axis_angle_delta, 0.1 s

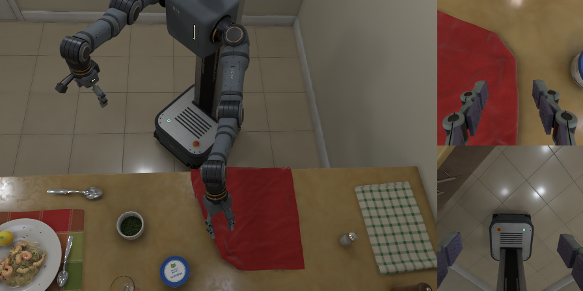R 607 27 231, 0 0 -100, 0 -100 0, 106. L 626 643 120, 27 47 -84, 91 -40 7, 55. Camera 918 759 1295, -39 -24 -89, -66 75 8

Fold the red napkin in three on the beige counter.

right position: 0.0 0.0 0.0
left position: 0.4 0.3 -1.2; rotation: 0.96 0.26 -0.02 0.8; gripper: 4.8
